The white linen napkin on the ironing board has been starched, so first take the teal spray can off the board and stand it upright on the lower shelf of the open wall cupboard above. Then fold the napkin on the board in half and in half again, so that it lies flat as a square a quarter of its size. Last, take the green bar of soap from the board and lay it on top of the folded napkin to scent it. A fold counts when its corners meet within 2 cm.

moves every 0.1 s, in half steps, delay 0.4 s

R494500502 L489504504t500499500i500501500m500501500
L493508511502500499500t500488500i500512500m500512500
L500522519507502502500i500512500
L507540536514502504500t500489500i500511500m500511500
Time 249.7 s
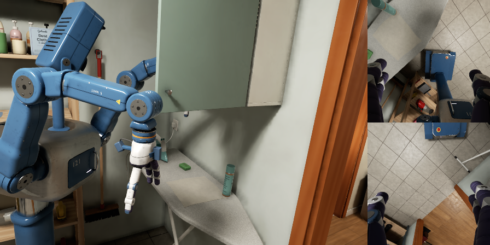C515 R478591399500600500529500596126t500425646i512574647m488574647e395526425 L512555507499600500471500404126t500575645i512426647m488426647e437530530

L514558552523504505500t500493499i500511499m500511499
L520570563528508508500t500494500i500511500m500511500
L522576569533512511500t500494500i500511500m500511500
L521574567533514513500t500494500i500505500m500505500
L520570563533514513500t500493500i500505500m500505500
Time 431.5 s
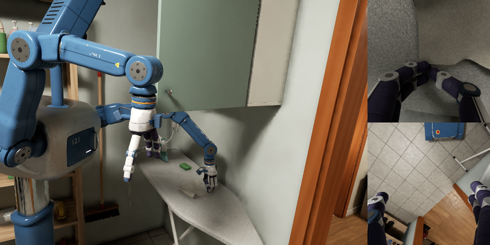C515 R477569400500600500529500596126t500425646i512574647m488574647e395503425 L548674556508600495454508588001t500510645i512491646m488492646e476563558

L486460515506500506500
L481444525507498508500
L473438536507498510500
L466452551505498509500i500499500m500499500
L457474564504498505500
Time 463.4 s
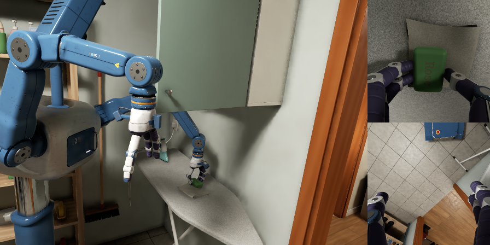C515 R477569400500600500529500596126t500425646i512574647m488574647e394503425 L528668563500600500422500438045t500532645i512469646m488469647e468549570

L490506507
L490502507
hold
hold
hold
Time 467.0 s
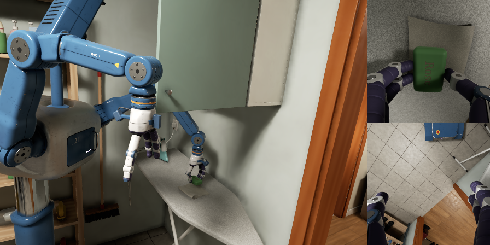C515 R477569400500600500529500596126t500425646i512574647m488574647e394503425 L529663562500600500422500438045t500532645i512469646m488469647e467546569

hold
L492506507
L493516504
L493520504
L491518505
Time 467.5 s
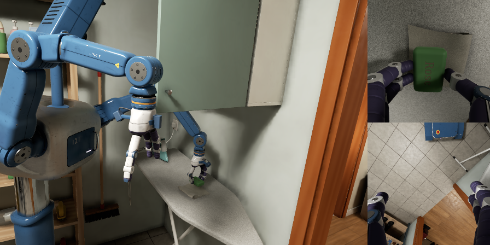C515 R477569400500600500529500596126t500425646i512574647m488574647e394503425 L530663560500600500422500438045t500532645i512469646m488469647e468546568

L490516507
L488512510
L487508512
L485506513
L483504514
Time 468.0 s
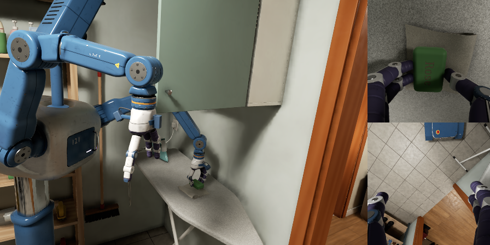C515 R478569400499600500529500596126t500425646i512574647m488574647e394503425 L530668559500600500422500438045t500532645i512469646m488469647e470550566

L484502516
L486498515
L485498513
hold
hold
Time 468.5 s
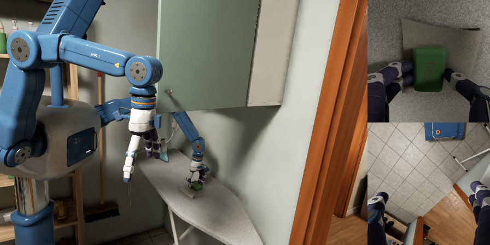C515 R477569400500600500529500596126t500425646i512574647m488574647e394503425 L528671561500600500422500438045t500532645i512469646m488469647e469551568

hold
hold
L492482507
L492468507
L494454502
L499448490
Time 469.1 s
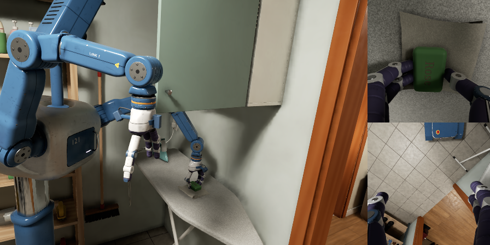C515 R477569400500600500529500596126t500425646i512574647m488574647e394503425 L527672562500600500422500438045t500532645i512469646m488469647e469551569

L513460460
L528480435
L535494418
L538498413
L538500413
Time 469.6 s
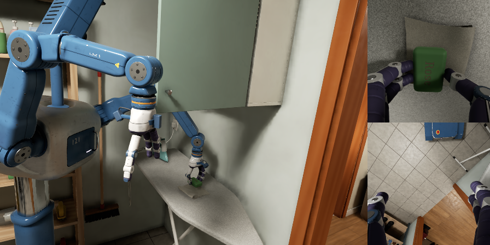C515 R477569400500600500529500596126t500425646i512574647m488574647e394503425 L528663560500600500422500438045t500532645i512469646m488469647e467545567

L536500415
L529512426
L519530440
L506544460
L498546482498500501500
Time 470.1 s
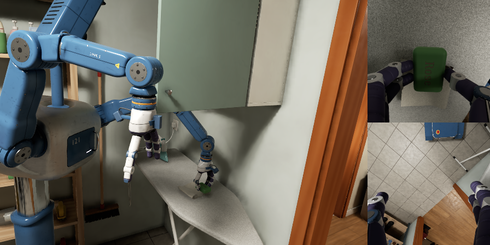C515 R478570400499600500529500596126t500425646i512574647m488574647e394503425 L539663537499600501422500438045t500532645i512469646m488469647e474551544

L492534496
L490520501
L485510505
L483504505
L483502505
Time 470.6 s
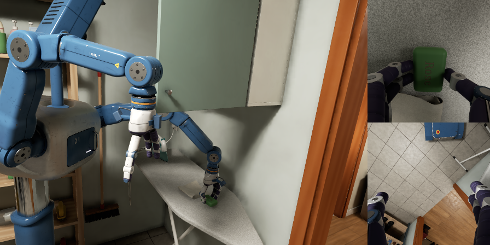C515 R478570400500600500529500596126t500425646i512574647m488574647e394503425 L544672525499600500422499438045t500532645i512469646m488469647e477563535

L485502505
hold
hold
hold
hold
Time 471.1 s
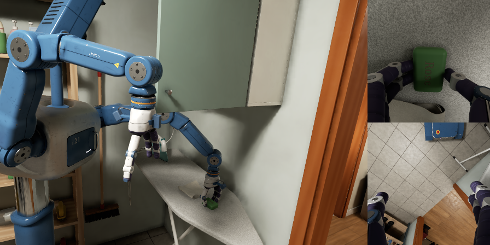C515 R477569400500600500529500596126t500425646i512574647m488574647e394503425 L545674524500600500422500438045t500532645i512469646m488469647e477564535

L477504505
L477504505
hold
hold
L478504505
L478506505
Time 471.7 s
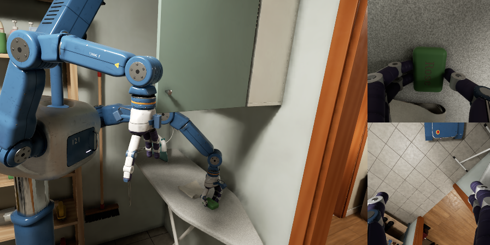C515 R477569400500600500529500596126t500425646i512574647m488574647e394503425 L545673524500600500422500438045t500532645i512469646m488469647e477564535

L478508505i500508499
L478510505
hold
L480508504
L480508504
L478508505
L478506505
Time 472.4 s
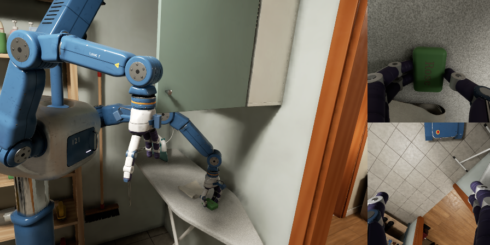C515 R477569400500600500529500596126t500425646i512574647m488574647e394503425 L545675524500600500422500438045t500532645i512469647m488469647e477564535

L478506505
hold
hold
Lt500494499i500504500m500504500
Lt500501500i500501500m500501500
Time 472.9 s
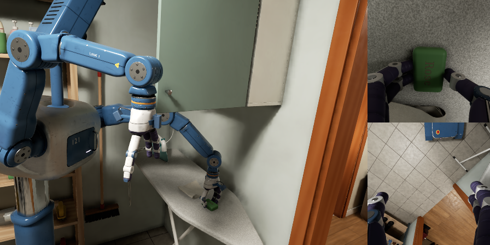C515 R477569400500600500529500596126t500425646i512574647m488574647e394503425 L545675524500600500422500438046t500532645i512469647m488469647e477565535

Lt500502500i500498500m500498500
Lt500504500i500496500m500496500
Lt500510500i500489500m500489500
Lt500510500
Lt500507500i500493500
Lm500497500
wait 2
L481496506
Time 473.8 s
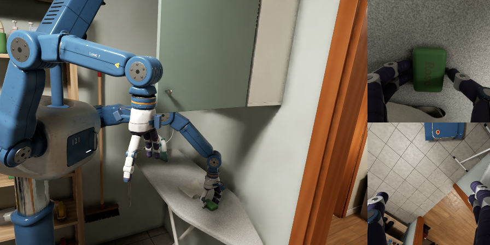C515 R477569400500600500529500596126t500425646i512574647m488574647e394503425 L545675524500600500422500438066t500542645i512459647m488459647e477565535

L481478506
L485460513499498503500
L489450526494498500500
L497460549486500496500
L502484575477500495500
L501504584477498495500
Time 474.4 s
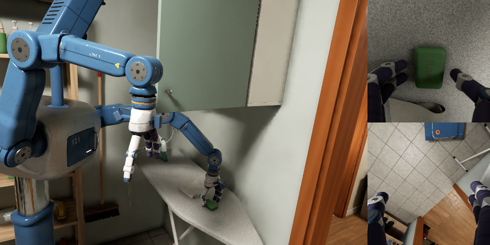C515 R477569400499600500529500596126t500425646i512574647m488574647e394503425 L546670525501600499422500437068t500543645i512458647m488458647e476561536

L492516576486498496500
L485516553495498497500
L484510530
L488502514
hold
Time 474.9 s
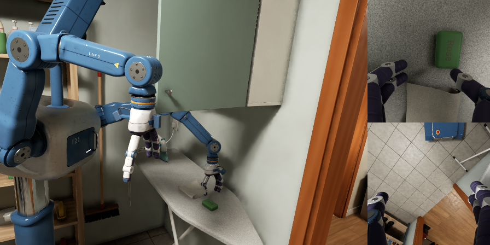C515 R477569400500600500529500596126t500425646i512574647m488574647e394503425 L548667541505598483422493438068t500543645i512458647m488458647e475558553

L494498506500500500500
L494498506
hold
hold
hold
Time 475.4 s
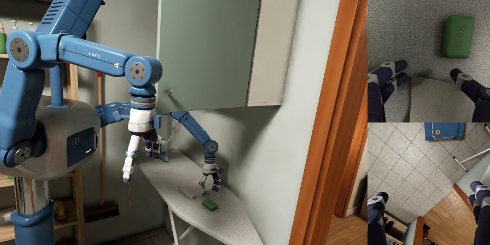C515 R477569400500600500529500596126t500425646i512574647m488574647e394503425 L546669544506598482422493438068t500543645i512458647m488458647e475559556

hold
L495494504
hold
hold
hold
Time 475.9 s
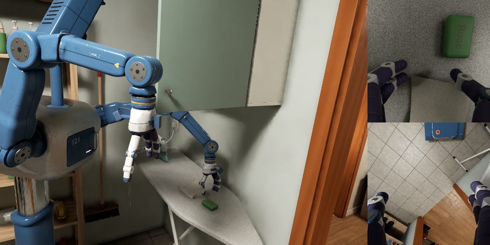C515 R477569400500600500529500596126t500425646i512574647m488574647e394503425 L546669544506598482422493438068t500543645i512458647m488458647e475559556

L485504507
L478510509
L478514511
L482514510
L486514509
L489510506
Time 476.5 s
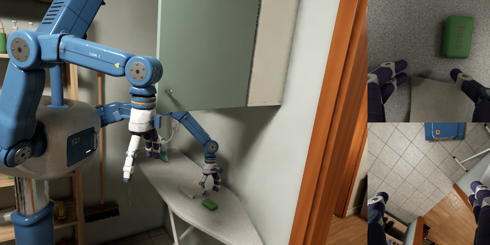C515 R477569400500600500529500596126t500425646i512574647m488574647e394503425 L546670544506598482422493438068t500543645i512458647m488458647e475559556

L493504504
hold
hold
hold
hold
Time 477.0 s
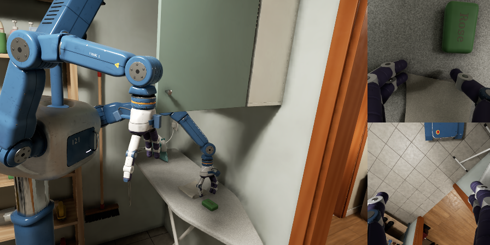C515 R477569400500600500529500596126t500425646i512574647m488574647e394503425 L543674545506598482422493438068t500543645i512458647m488458647e475560556

L494498506
L494500506
hold
L495500504
hold
L493500504
hold
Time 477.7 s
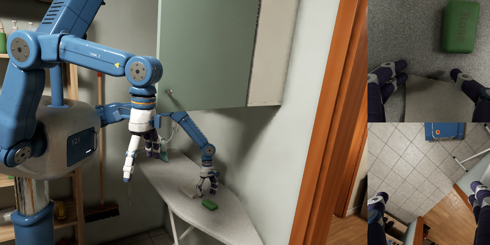C515 R477569400500600500529500596126t500425646i512574647m488574647e394503425 L543674545506598482422493438068t500543645i512458647m488458647e475561556

L494500506
hold
hold
hold
L493498504
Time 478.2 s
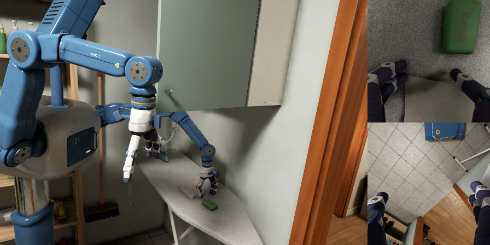C515 R477569400500600500529500596126t500425646i512574647m488574647e394503425 L543675545506598482422493438068t500543645i512458647m488458647e476562556

hold
L491498505
R494500502 L493496504
hold
hold
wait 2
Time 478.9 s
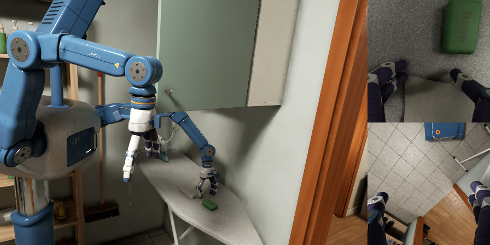C515 R477569400500600500529500596126t500425646i512574647m488574647e394503425 L543675545506598482422493438068t500543645i512458647m488457647e476561556

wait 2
L494498506
hold
L493498504
L494500506
hold
L492498509m500501500
hold
L493500511
L493498511
L491498511m500499500
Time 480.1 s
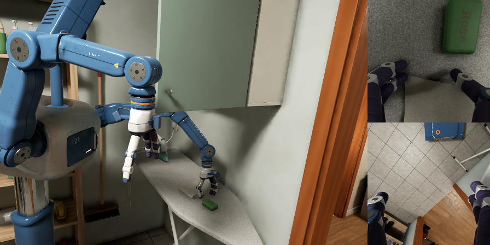C515 R477570400500600500529500596126t500425646i512574647m488574647e394503425 L543675545506598482422493438068t500543645i512458647m488458647e476562556

hold
L492500509
L492500509
L492500509m500498500
hold
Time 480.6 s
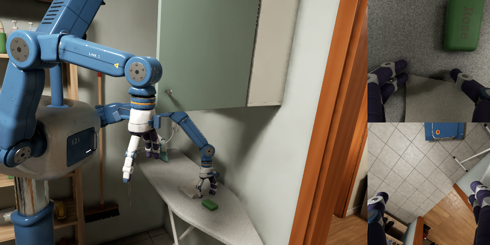C515 R477570400500600500529500596126t500425646i512574647m488574647e394503425 L543676546506598482422493438068t500543645i512458647m488459646e475562557

L494498508
hold
Lm500497501
hold
L492500507
L492500509
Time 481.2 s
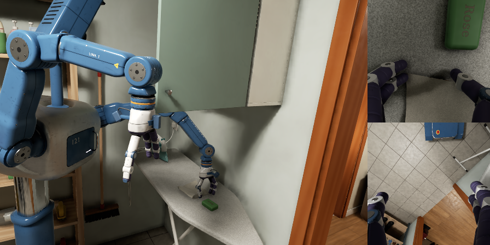C515 R477570400500600500529500596126t500425646i512574647m488574647e394503425 L543676547506598482422493438068t500543645i512458647m488459646e475562557

L491500511
Lm500497500
L490500509
L490500509
L491500511
hold
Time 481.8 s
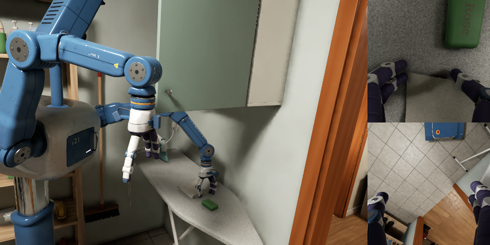C515 R477570400500600500529500596126t500425646i512574647m488574647e394503425 L542676547506598482422494438068t500543645i512458647m488458647e475561558

L491498511
hold
Lm500499501
hold
Lm500500501
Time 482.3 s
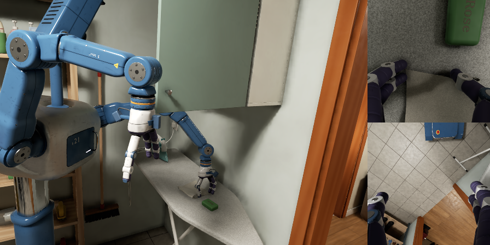C515 R477570400500600500529500596126t500425646i512574647m488574647e394503425 L541676548506598482422493438069t500543645i512458647m488457646e475561559

hold
L495496506
L495492504
L500486500
L507474496m500501500
L514468491503498501500m500501499
L517466488
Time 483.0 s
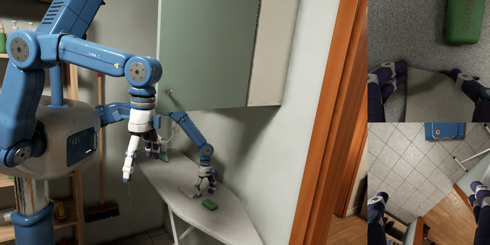C515 R477570400500600500529500596126t500425646i512574647m488574647e394503425 L541675548506598482422493438069t500543645i512458647m488457647e475560559

L513474489
L508482493
L502490499
hold
hold
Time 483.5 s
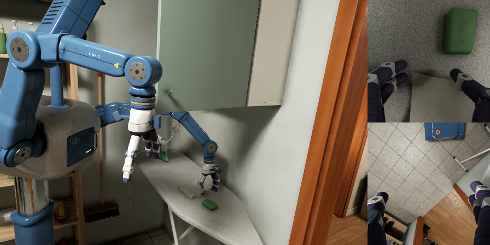C515 R477570400500600500529500596126t500425646i512574647m488574647e394503425 L546669545505598483422493437068t500543645i512458647m488458646e475559556

L493496504
hold
L492494496
L490492480507500502500
L485488459514500504500
L480484437521500506500
